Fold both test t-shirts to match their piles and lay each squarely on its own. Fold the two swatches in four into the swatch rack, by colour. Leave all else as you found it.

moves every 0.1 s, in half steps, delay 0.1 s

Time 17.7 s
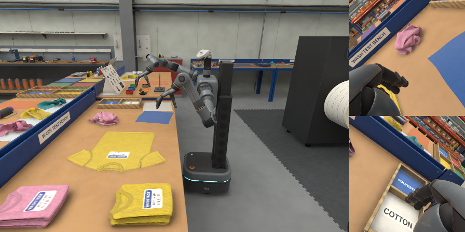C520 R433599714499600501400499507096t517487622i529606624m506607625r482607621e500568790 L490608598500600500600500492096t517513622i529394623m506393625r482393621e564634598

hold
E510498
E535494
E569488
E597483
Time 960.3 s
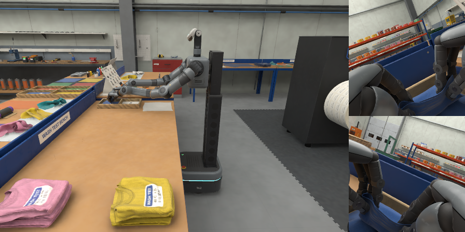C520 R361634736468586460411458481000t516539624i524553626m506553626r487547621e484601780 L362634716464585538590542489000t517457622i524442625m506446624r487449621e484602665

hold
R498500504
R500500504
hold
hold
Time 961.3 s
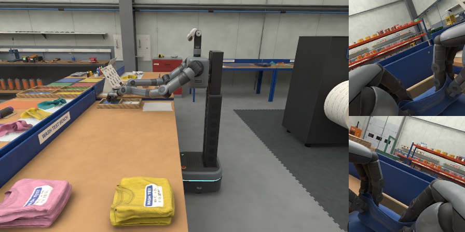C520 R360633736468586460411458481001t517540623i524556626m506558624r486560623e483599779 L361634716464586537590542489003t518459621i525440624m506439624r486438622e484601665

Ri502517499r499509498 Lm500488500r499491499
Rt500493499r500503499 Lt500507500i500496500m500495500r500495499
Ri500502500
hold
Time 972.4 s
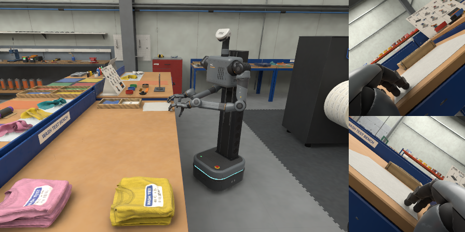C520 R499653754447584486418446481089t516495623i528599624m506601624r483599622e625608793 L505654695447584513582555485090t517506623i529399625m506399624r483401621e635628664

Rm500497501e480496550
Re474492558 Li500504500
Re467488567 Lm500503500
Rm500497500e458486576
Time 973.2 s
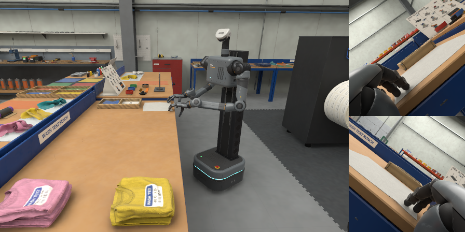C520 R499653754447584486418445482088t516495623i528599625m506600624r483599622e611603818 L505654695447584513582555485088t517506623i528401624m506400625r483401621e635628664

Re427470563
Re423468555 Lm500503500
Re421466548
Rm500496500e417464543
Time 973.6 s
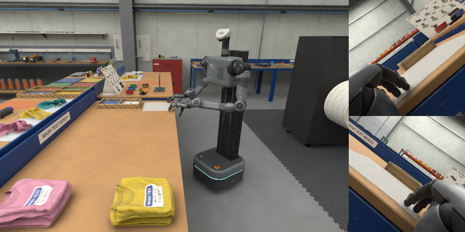C520 R499653754447584486418445482088t516495623i528599625m506600624r483599622e597597831 L505653695447584513582555485088t517506623i528401625m506400625r483401621e635628664

Re416464535
Ri500499500e417464527
R500506500e414462521
R502506501m500497501e433468512 L501508498
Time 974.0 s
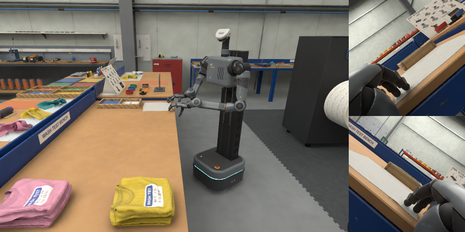C520 R499653754447584485418445482088t516495623i528599625m506599624r483599622e575588840 L505653695447584513582555485088t517506623i528401625m506401625r483401621e635628664

R506504502e468482506 L504508498
R512504501e492494501 L511508498m500503500
R519504502 L516508499
R523504502 L517508500i500503501
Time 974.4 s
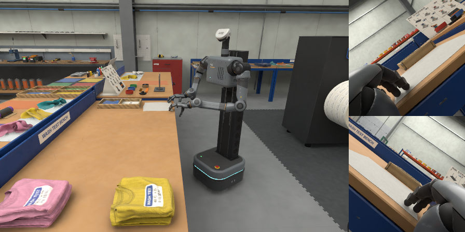C520 R500653754447584486418445482088t516495623i528599625m506600625r483599622e571585841 L506654695447584513582555485088t517506623i528401625m506400624r483401621e636628664

R523504502 L520508500
R523504502 L520508500
R523504502 L517508500
R522506501m500495500 L517506500
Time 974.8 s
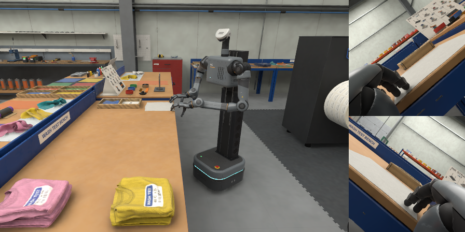C520 R505653755447584486418445482088t516495623i528599625m506600625r483599622e573584841 L510654695446584513582555485089t517506623i528400625m506400624r483401621e640628664

R522506501 L518506499
R522504501 L517506498i500504501
R519504502m500495501 L513506500m500504501
R512506501 L510506500
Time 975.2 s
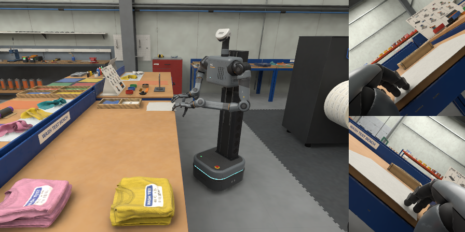C520 R509653755447584486418445481088t516495623i528599625m506599624r483599622e575583842 L513654695447584513582555485088t517506623i528401625m506400624r483401621e643628664

Rm500496501
Li500504501
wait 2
R504504501 L503508500m500503500
Ri500497501m500494501r500499499 L507508500t500499500i500503500r500501500
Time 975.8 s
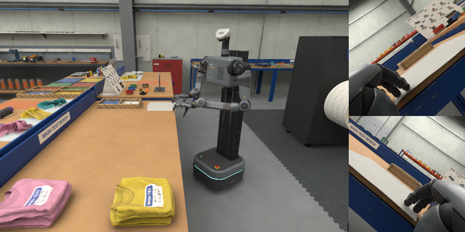C520 R510653755447584486418445482088t516495623i528599625m506600625r483599622e576583842 L514653695447584513582555485088t517506623i528401625m506401625r483401621e644628664

R504504501500500500500 L508506499501500498500t500495501i500502500m500501500r500505500
R503500502498498503500t500503500i500496500m500497500r500499500 L506502499502502504500t500497500i500501500m500502500r500502500
R499492502496496509500t500507501i500498500m500499500r500495500 L500494497503502510500t500497500i500502500m500501500r500504500
R493486500495496514500t500503501m500499500r500497500 L494484498505504514500t500490501i500506501m500504500r500503500
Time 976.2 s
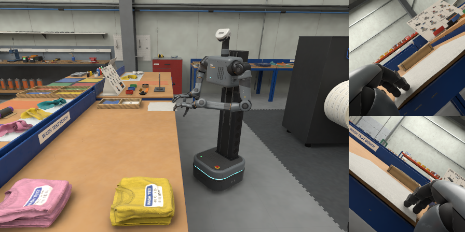C520 R511653755445582484420443481083t517496623i528596625m506597625r483598621e576583842 L515653695444582514581557485083t517502624i528402625m506402625r483404621e646628664

R490488497495496516500t500502500i500499500r500495500 L490486500505504516500t500497500i500504500m500504500
R488496496494498518500t501508501i500495501m500497500r500496500 L486496499506504519500t500497500i500504500m500505500r500504500
R486502495494498518500t500500499i500499500m500498500r500498500 L482502501506502519500t500499499m500505500r500504500
R483502492494498518500t500502500i500495500m500494500r500495500 L479502504506502519500i500503500m500505500r500505500
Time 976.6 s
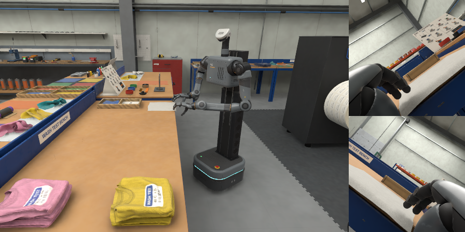C520 R508651754435574480428432482075t517503624i528593625m506596625r483592621e575584841 L512651695435574519572568485073t517497624i528408625m506407625r483409621e647628667

R482502491493498520500t500501499i499492499m500490499r500495500 L479502504506502519500t500497500i500503500m500505500r500505500
R482502491494496518500t500506500i499491500m500489500r500495500 L479502504504502518500t500496500i499506500m500505500r500505500
R485502494496498515500t500504500i500497500m500495500r500495500 L480502503504502515500t500495500i500503500m500505500r500505500
R485500496498500509500t500504500i500496500m500495500r500495500 L483500502i500505500m500505500r500505500
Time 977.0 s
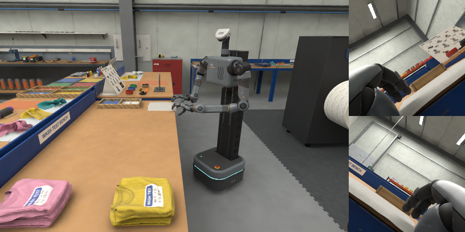C520 R504651752426563475439422484063t517506624i527585625m506585625r484587621e573589839 L507651696426563522562577486064t517493624i527413625m506413625r484415621e644629673

R487496498t500504500i500496500m500495500r500495500 L486496502502500504500t500496500m500505500r500505500
R488494499t500504500m500495500r500495500 L488494503t500496500i500503500m500505500r500504500
R491492498t500504500i500496500m500497500 L490494503t500496500i500504500m500505500
R494494498t500504500 L494494501t500496500m500503500
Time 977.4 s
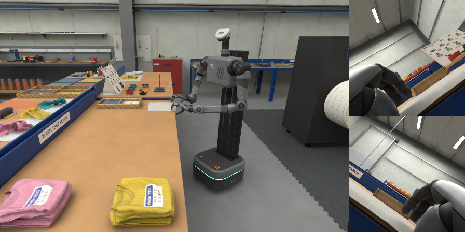C520 R501650752425561475441421485054t517510624i527581625m506580625r484580621e572591838 L504651697424561523559579487054t517488624i527416625m506419625r484420621e640630675

Rt500504500m500499500r500499500 Li500504500
Rt500505500i500497500m500498500 Lt500496500m500502500
Rt500510499i499493499m500496499 L500500500t500490499i500505499m500503499
Rt500501500i500499500m500499500 Lt499500500i500501500m500499500
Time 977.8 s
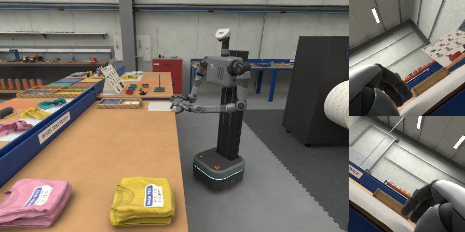C520 R501649752425561475441421485046t517515624i526577625m506578625r485579621e572590838 L504650697424561523560579487046t517484624i526421625m506422625r485421621e640630675

Rt499500500i500501500m500499500r500498500 Lt500501500i500502500m500501500r500502500
R500496500i500502500 L500496500
R502492501t500502500i500498500m500498500r500498500 L500492500t500499500i500503500m500503500r500502500
R502492501t500504500i500497500m500499500r500497500 L502492501t500497500m500501500r500503500
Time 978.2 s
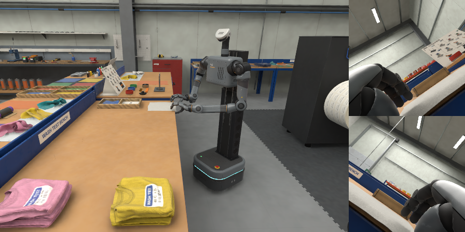C520 R501649752425561475441421485043t516517624i526576625m506576624r485577621e572590838 L504649697424561523560579487043t517483623i526423625m506424624r485422621e640630675

R502492501t501511498i499493499m500497499r500495500 L502494501t501490499i500505499m500502500r501506500
R502494501t501519496i499489498m500495499r501493500 L502496501t500497500i500503500m500503500r500504500
R502496501t501513497i499492498r501494500 L503494500t500495500i500504500r501506500
R499496502t500505499i500498500m500498500r500495500 Lt500496500i500503500m500502500r500505500
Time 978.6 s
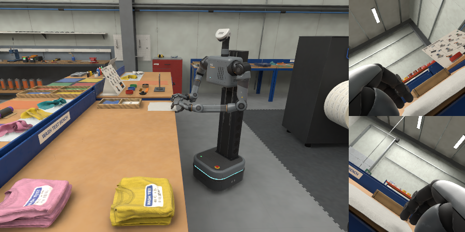C520 R502647752425561475441421485024t517529622i525567623m506572623r485571621e572589839 L504648697424561523560579487034t517478623i526428625m506427624r485428621e640630675

R500496500t500499501m500498501r500495500 L503498500t500494499i500505499m500503500r500505500
R502496501t500498501m500499501 L506498499r500504500
R505498504t500500501i500500501m500498500 L507498498t500496499i500503500m500503500r500503500
R506498502t500503500i500498500m500498500r500498500 L508498499t500496500i500503500m500503500r500503500
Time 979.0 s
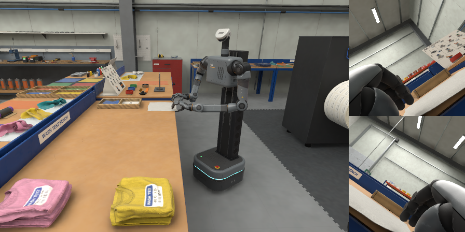C520 R502647752425561475441421485023t518529622i525567624m506570624r486566621e572588839 L505647697424561523560579487025t517472623i525433624m506430624r486434621e641630674

R506498502t499498501i500501500r500498500 L507496500t500502501i500499501m500502500
R504498501t499501501i500497500m500494500r500495500 L503498500t500497501i500503501m500506500r500505500
Rm500490500r500495500 Lt500498500m500510500r500505500
Rt500503500i499495500m500496500 Lt500496500i499506500m500505500
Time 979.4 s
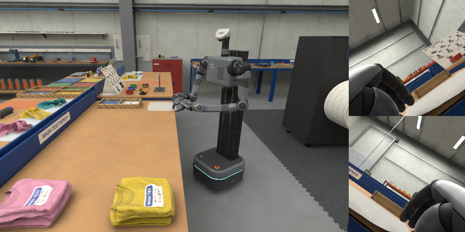C520 R503646753425561475441421485019t517529623i525565624m506565624r486562621e572587840 L506647697424561523560579487019t517471623i525435625m506435625r486438621e642629674

Rt500504500m500495500r500495500 Lt500496500i499507499m500505500r500505500
R502500501t500504500i500497500m500495500r500495500 Li499506499m500505500r500505500
R503500500t500504500i500497500r500495500 L503500500t500497500i500505500r500505500
Rt500504500i500497500m500495500r500495500 Lt500496500i500504500m500505500r500505500
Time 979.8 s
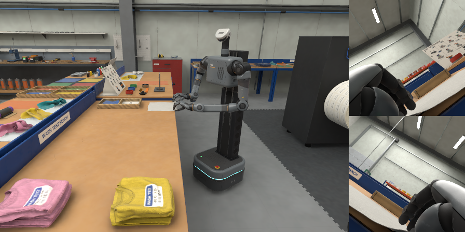C520 R503646753425561475441421485009t517534623i525561624m506558624r487556621e572587840 L506647697424561523560579487007t517466623i524442624m506442625r487444621e642629674

Rt500504500i500497500m500495500r500495500 Li500504500m500505500r500505500
Rt500504500i500497500m500495500r500495500 Lt500496500i500505500m500505500r501506500
Rt500504500i500496500m500495500r500495500 Lt500496500i500505500m500505500
Rt500504500m500495500 Lt499496500i500505500m500505500
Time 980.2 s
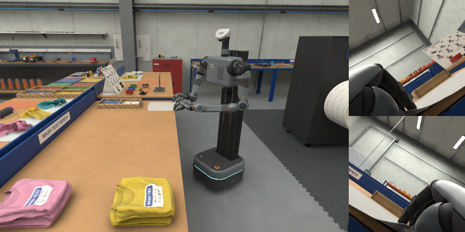C520 R503646752425561475441421485000t517538624i524556624m506552625r487549621e573588840 L506647697424561523560579487000t517462624i524447625m506449625r487451621e643629674

Rt500505500i500496501 Lt500495500i500505499
Rt500506499i500496500m500498499 Lt500494500
Rt500508500i499494500 Lt501492497i500505498m500504498
Rt501509497i500495498m500496498 Lt502479492i499513495m500508496
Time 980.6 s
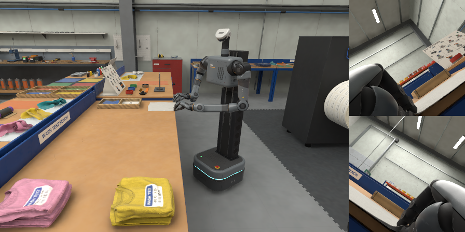C520 R503646752425561475441421485000t517539625i524554625m506551626r487547621e573587840 L506647697424561523560579487000t517462625i524449625m506450626r487452621e643629674

Rt502521492i499488495m500491496 Lt504468485i498520491m500511494
Rt504532485i498480492m500487494 Lt505464482i498522489m500512493
Rt505536481i498478490m500486493
Rt505533484i498480491m500488494
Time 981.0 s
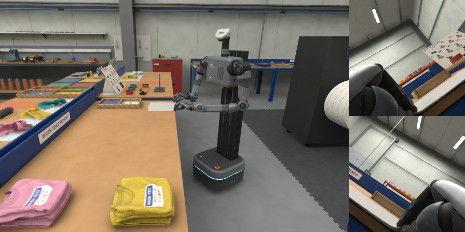C520 R503646752425561475441421485000t516540625i524552625m506551626r487547621e573587840 L506647697424561523559579487000t516460624i524449625m506452625r487452621e643629674

Rt505528488i499484493m500489495
Rt504523491i499487495m500491496
Rt503518493i499490496m500492496
R499502502t502513496i499493497m500494497 L498500499
Rt502510497i500495498 Le498500506
hold
Rt502512497i499493498 Le499502512
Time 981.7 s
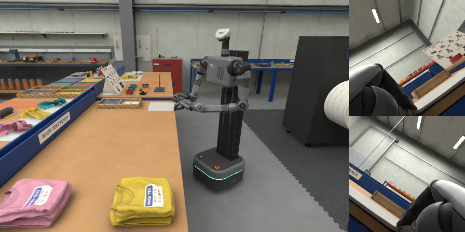C520 R503646753425561475441421485000t515540625i524552625m506551626r487547621e573587840 L506647697424561523560579487000t516460624i524449625m506452625r487452621e643629674

R496498499500498500500t502511497 L498496496498498499500
R491492496500496497500t502513496 L496492492500496497500
R484484491501494496500t502512497 L492484487501494496500
R475478486501492496500t502513496m500495498 L491480486499494494500
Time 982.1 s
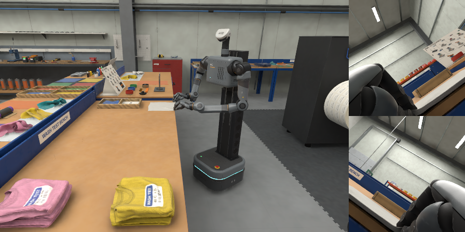C520 R503645752426562473440422483000t515538625i524551625m506550626r487547621e572586840 L506645696424562521561578488000t516460624i524449625m506452625r487452621e642630676

R469474482501492496500 L489478484500492493500
R463474480501492496500t503519495e466482502 L488480486500492493500
R456472475500490497500 L487480488499492494500
R464480475499490494500t503519495i500496499 L488480486500492493500
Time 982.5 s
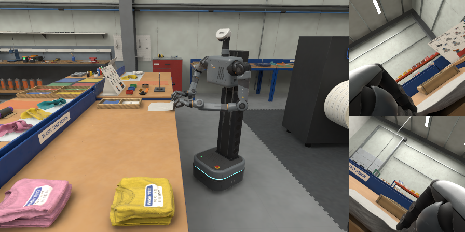C520 R498640749431566470438425479000t515535626i524549624m506549625r487547621e567582842 L504641693426565517565575492000t516459624i524449625m506452625r487452621e641629672

R468478479500488493500t502518495 L491474486502490491500
R468476479503486492500t502517495i499493498m500495498 L495476484502488491500
R461478475506484489500t503516495i499491497m500497498 L495478484503484490500e490498490
R453478472506482489500t503516495m500496498 L492480484504482488500e485498486
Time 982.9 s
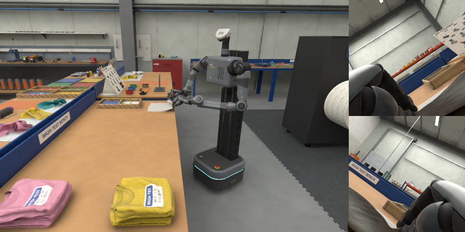C520 R490636743438570465436429472000t515541625i524552625m506547625r487547621e560578841 L502636689430570512570571498000t516459624i524449625m506452625r487452621e639629669

R451478468506482489500t503518494i499490496 L490480483504484488500e483500490
R453478469506482489500t503519494i499489496 L490480480506484489500e479500494
R453476469506482489500t503519493m500495497 L492478481506482489500e477496488
R451476468504482488500t503520493i499487495 L490478483504482488500e473494479
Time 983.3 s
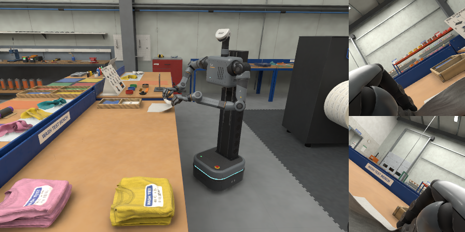C520 R480632737450577460435436460000t516542625i524552625m506548625r487547621e550572840 L500632685435576506576564510000t516459624i524449625m506452625r487452621e635629667

R451476468504482488500t504521492i499487495 L491476486504484488500e471496485
R451474468506482489500t504522492i499486495m500494497 L491476488504484488500e468496486
R456472469506482489500t504523491 L496474492504484488500e466492482
R461470468506482489500t504524490i499485494m500493496 L498470496504484488500e464488478
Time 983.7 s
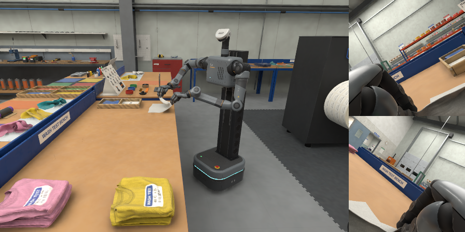C520 R470626729462582457436443448000t516542625i524552625m506548625r487547621e540568836 L499627682441581501579557522000t516459624i524449625m506452625r487452621e629628664

R463466469509482492500t504525490 L501466498507484488500e460486477
R463462469513482492500t504526489i499485494 L502460501510484487500e456486479
R467456470513482492500i499484494m500493496 L500456503510484487500e453484482
R469450469513482492500t505528488i499484493 L502452504510484487500e449482484
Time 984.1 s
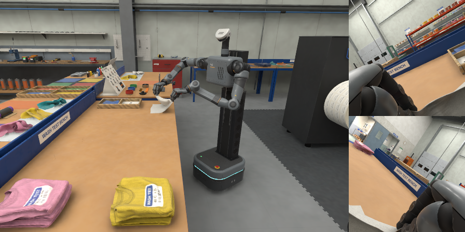C520 R461618722476588460441454434000t515542624i524551625m506548625r487547621e528558829 L499618682450587500580547537000t516459624i524449625m506452625r487452621e618624658

R471446468513482492500t505529487 L504448508510486487500e445478486
R469442471513482492500i499483492m500492495 L506444509510486487500e441474485
R471440473513482492500t505529486i499482492m500491495 L506442509510484487500e438468483
R473440470513482492500t505530486i498481492 L504444511510484487500e434460481
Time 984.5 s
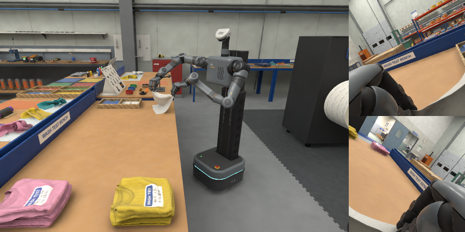C520 R456608717485593466447463423000t515544624i524551625m506548625r487547621e522551824 L500608683457590501580537547000t516459624i524449625m506452625r487452621e609620656

R477444468513482492500t506531485 L505446514510486487500e436458485
R481446468513480492500i498480490m500490494 L505448514511486488500e439460494
R486448469513480492500t506532484 L506450515511484488500e443460499
R489452469512480494500t505527487i499483492m500491495 L505454516510484487500e445458503
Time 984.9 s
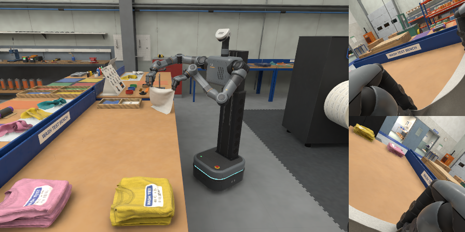C520 R451596710495596474457474413000t515544624i524551625m506548625r487547621e515551816 L502597687465594504576526559000t516459624i524449625m506452625r487452621e596612653

R493458472512480497500t504522491i499486494m500493496 L506458519510486490500e450460503
R496462475511478498500t504518493i499487495 L506462522509486494500e456462505
R497466478508480499500t503517494i499488496m500494497 L506466525508486496500e462464507
R497472480508484499500 L506470532507492498500e457422457
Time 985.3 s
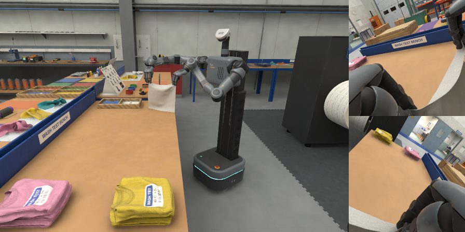C520 R450587705501598482471483406000t515544624i524552625m506549625r487547621e508552806 L503588691470595507570517569000t516458624i524449625m506452625r487452621e585603653

R498474483508484499500 L507472530505490496500e453364409
R497472478508480499500 L509472524508484493500e456360432
R496470475508480499500 L508472526510484493500e466380469
R499476482507482500500 L507476530508490496500e475408486
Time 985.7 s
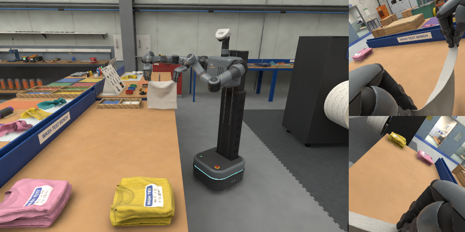C520 R449582700505599488484489402000t515544624i524551625m506549625r487547621e504552797 L504582698472596509564511576000t516458624i524449625m506452625r487452621e576581642

R500482490504488501500 L505480524505494496500e484440498
L503490512502496497500e493472500
L500496503e497490500
Le500502500
